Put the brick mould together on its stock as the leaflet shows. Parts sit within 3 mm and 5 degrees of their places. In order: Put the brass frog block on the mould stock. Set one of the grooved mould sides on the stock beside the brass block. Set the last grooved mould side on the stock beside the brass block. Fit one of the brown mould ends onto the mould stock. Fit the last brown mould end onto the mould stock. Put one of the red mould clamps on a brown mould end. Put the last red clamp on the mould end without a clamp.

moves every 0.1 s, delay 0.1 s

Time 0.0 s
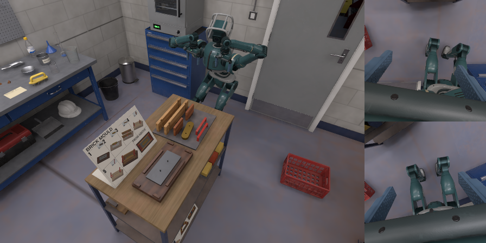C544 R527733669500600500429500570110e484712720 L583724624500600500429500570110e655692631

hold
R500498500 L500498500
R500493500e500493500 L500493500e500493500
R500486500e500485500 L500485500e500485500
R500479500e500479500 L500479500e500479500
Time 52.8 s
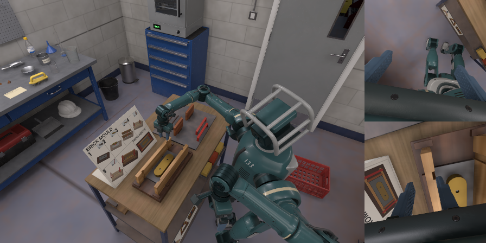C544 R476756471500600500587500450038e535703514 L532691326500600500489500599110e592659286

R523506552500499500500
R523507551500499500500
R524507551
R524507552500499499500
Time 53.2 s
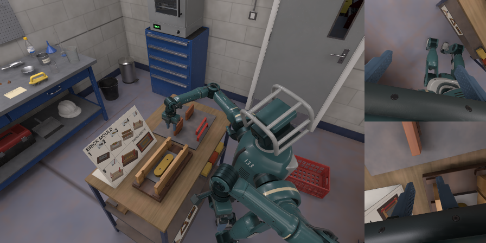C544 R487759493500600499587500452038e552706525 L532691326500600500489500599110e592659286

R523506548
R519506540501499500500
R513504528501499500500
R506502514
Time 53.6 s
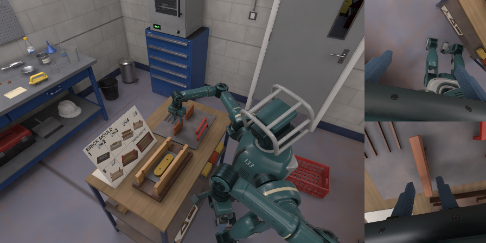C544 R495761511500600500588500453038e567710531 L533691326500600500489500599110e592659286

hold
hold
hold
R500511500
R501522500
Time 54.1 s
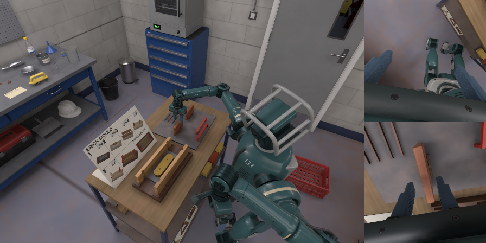C544 R496762514500600500588500453038e569711532 L532691326500600500489500599110e592659286

R501526501
R501522501
R501516500
R500510500
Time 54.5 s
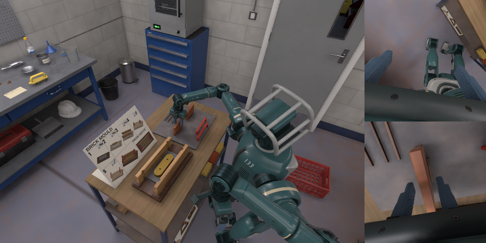C544 R497771514500600500588500453038e569712532 L532691326500600500489500599110e592659286

R500505500
hold
R500500500
hold
R500500500500500500462
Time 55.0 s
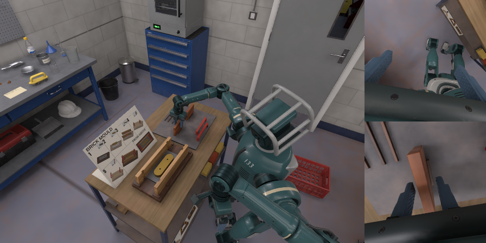C544 R497774514500600500588500453038e569712532 L532691326500600500489500599110e592659286

hold
hold
hold
hold
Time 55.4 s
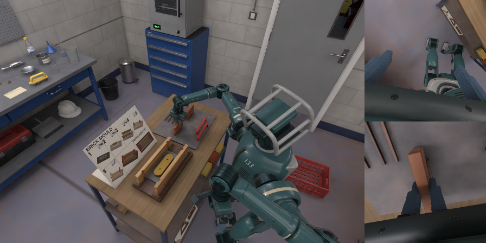C544 R497774514500600500588500453016e569712532 L532691326500600500489500599110e592659286

hold
R500497500
R500484500
R499468498500499500500
R497457491500496500500
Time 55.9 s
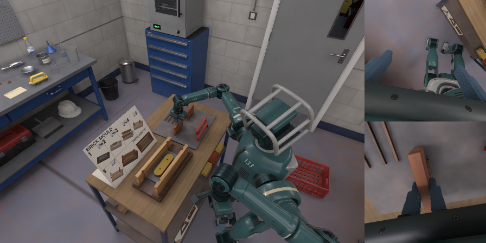C544 R497771514500600500588500453015e569712532 L532691326500600500489500599110e592659286

R494454482500493500500
R489458471500488500500
R486465460500484499500e471486490
R484475454500482499500e469483488
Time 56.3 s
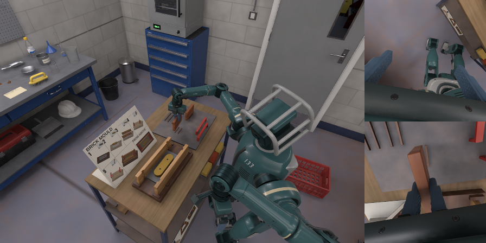C544 R494753507500600500593500462015e565709531 L532691326500600500489500599110e592659286

R484482451500481500500
R484489451500480500500
R484493452499480500500
R483495452499481500500
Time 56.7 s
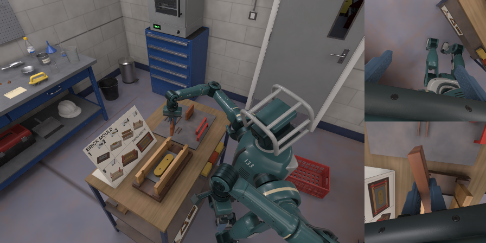C544 R487745487501600501599499489015e551703524 L532691326500600500489500599110e592659286

R483495450500481500500
R484494449500480501500
R484493450499480501500e469488470
R483493451499481500500
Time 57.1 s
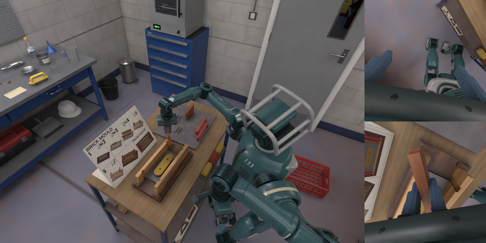C544 R481743468501600500599499515015e536699514 L532691326500600500489500599110e592659286

R483493451500481500500
R483494452500480500500
R483493452500480501500
R483493452499481501500
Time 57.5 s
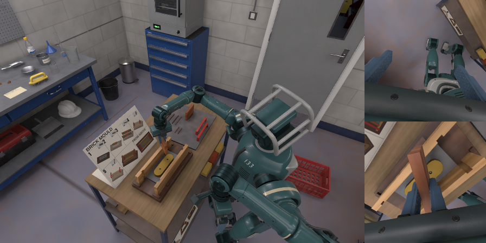C544 R473740445501600500589499545015e524695499 L532691326500600500489500599110e592659286

R483494452499481501500
R483495452500480500500
R484497452500480500500
R484504453500481501500
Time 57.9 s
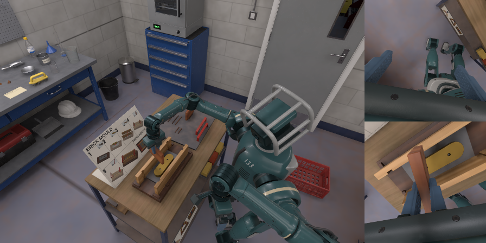C544 R466737425501600500572499569015e515694480 L532691326500600500489500599110e592659286

R484512456500482501500
R488521468500487500500
R493525483500493500500
R497517495
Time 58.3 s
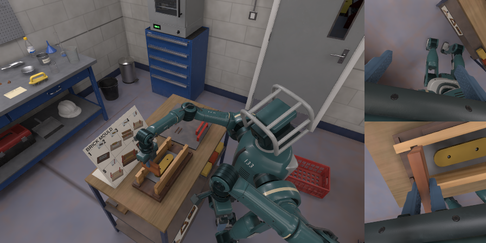C544 R460742407501600500553499585015e510696461 L532691326500600500489500599110e592659286

hold
R500500500
hold
hold
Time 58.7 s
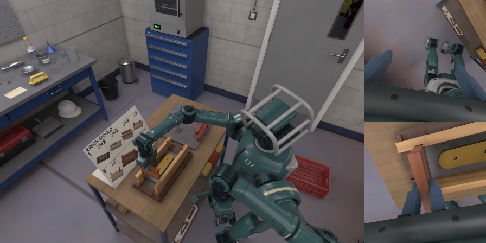C544 R459746405501600500551499586015e510699460 L532691326500600500489500599110e592659286

R500502501500500501500
R500505500
R501507500
R500507500
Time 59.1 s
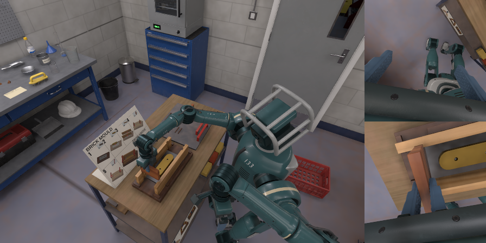C544 R459747405500600500551500586015e510699461 L532691326500600500489500599110e592659286

R500510500
R500515500
R500522500e499507502
R499527500
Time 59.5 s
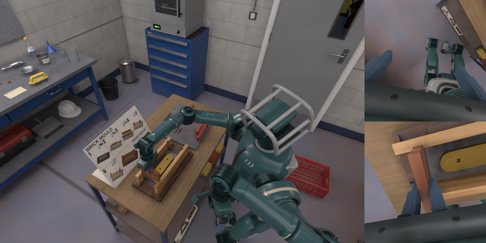C544 R459753405500600500551500586015e509701461 L532691326500600500489500599110e592659286

R500530500
R500530500
R500523500
R501516500
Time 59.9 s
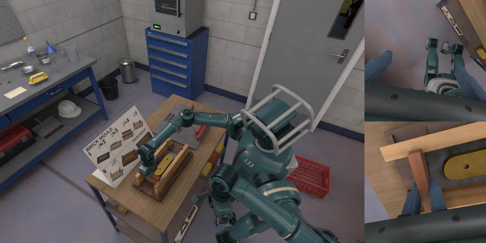C544 R459766405500600500551500586015e509706462 L532691326500600500489500599110e592659286

R501511499
R500508499
hold
hold
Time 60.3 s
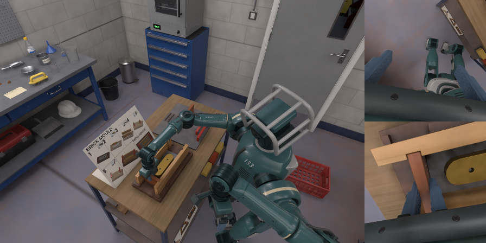C544 R459770405500600501551500586015e509709462 L532691326500600500489500599110e592659286

hold
R500501500499500500522
hold
hold
hold
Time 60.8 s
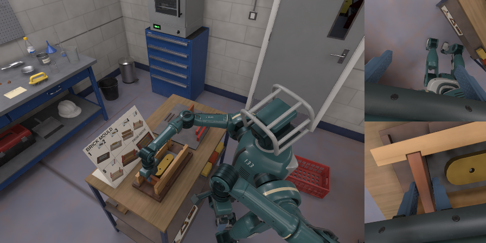C544 R459770405500600500551500586030e509709462 L532691326500600500489500599110e592659286

hold
hold
R500492500
R500478501
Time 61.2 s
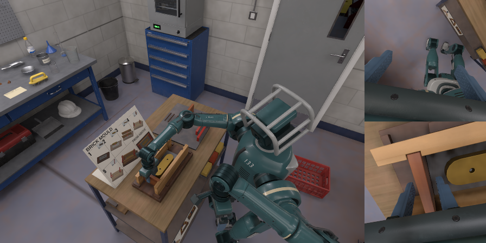C544 R459770405500600500551500586037e509709462 L532691326500600500489500599110e592659286

R501462502500500499500
R502451503
R506457514500504500500
R513476532500510500500
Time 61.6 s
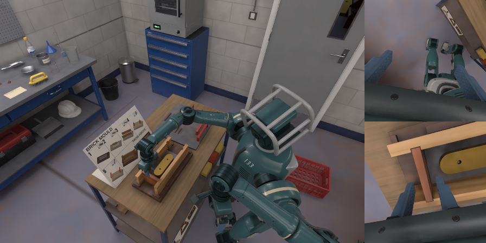C544 R460753406500600499551500586037e509703462 L532691326500600500489500599110e592659286

R518494547500514500500
R520502552500515499500
R522505552500516499500
R522506552500516499500e523499550
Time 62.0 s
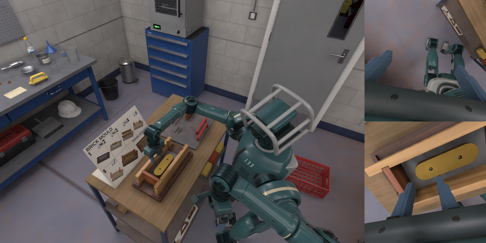C544 R467750425500600499567500574037e514700481 L532691326500600500489500599110e592659286

R521506553500515500500e526501548
R521505552500515499500e528503544
R521504552501516499500
R520505552501516499500
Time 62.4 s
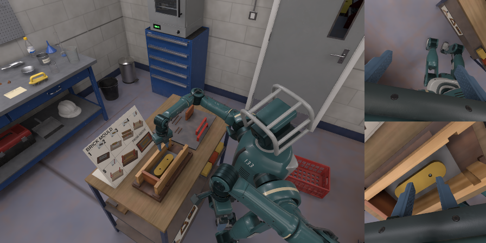C544 R476752447500600499582501557037e525700502 L532691326500600500489500599110e592659286

R520505551500515500500
R520505551500515500500
R520505551500515499500
R520505551500515499500
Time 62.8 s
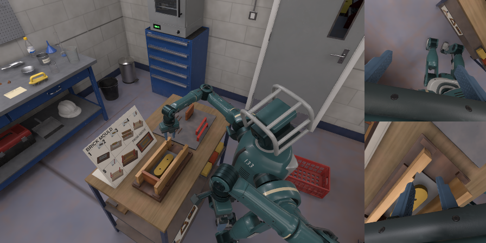C544 R484754466500600499592501540037e539704517 L532691326500600500489500599110e592659286

R521505551501515499500
R522504551501515500500
R521503550500515500500
R520503551500515500500
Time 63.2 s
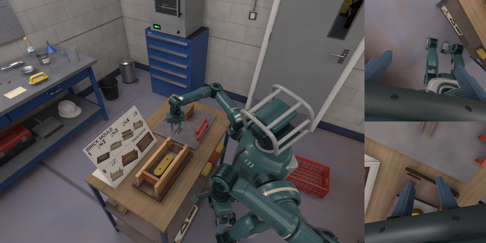C544 R493756488500600499598500518037e556708528 L532691326500600500489500599110e592659286

R519503552501516499500
R520504550501516499500
R520504550500515500500
R520505551500515500500
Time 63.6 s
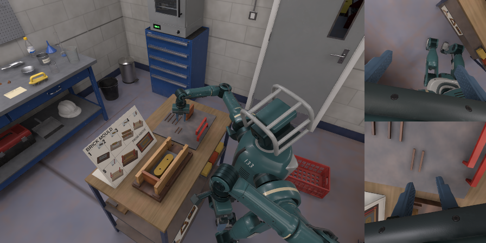C544 R502758512500600500600500493037e572712532 L532691326500600500489500599110e592659286

R519505552500515500500
R519505552501515500500e523508501
R519505551501515500500e520508500
R519506551500515500500e515507499
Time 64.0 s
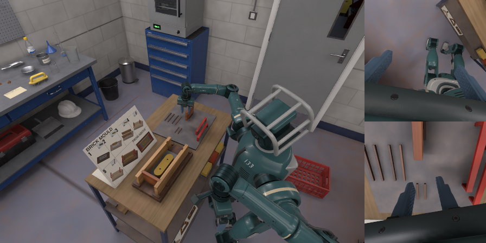C544 R510760534500600499596500471037e584714534 L532692326500600500489500599110e592660286

R516506547500514500500
R513505537501511500500
R509503525501507499500
hold
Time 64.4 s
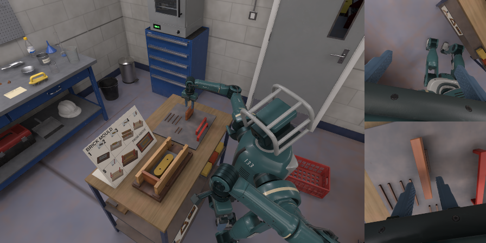C544 R516762550500600499589500455037e589716533 L532691326500600500489500599110e592659286

R500500502
hold
hold
R500511500501500501500
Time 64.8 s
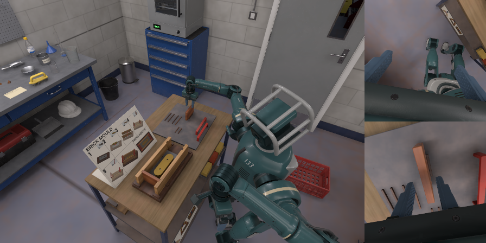C544 R517762553501600499588499453037e589716533 L532691326500600500489500599110e592659286

R500521501
R501524501
R500521500
R500515500
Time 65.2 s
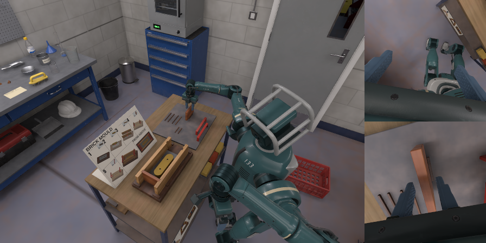C544 R517770553500600500588500453037e590716533 L532691326500600500489500599110e592659286

R501510500
hold
hold
R500500500
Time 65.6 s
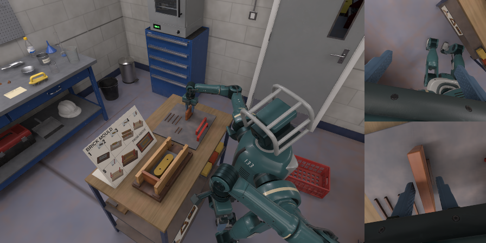C544 R518773553500600500588500453037e590716533 L532691326500600500489500599110e592659286

hold
R500500500500500500462
hold
hold
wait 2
